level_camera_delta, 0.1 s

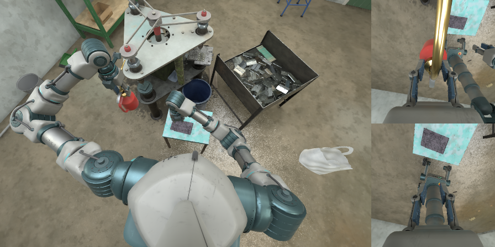R -42 796 329, 2 100 0, 99 -1 12, 32. L -281 587 377, 0 100 0, 99 0 -14, 39. Base. Head 11 69. Camera 1715, 0 93 36, 100 0 0

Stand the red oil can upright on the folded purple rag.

R500500500500500500500 L500499500500500500490 B502484500 E500500
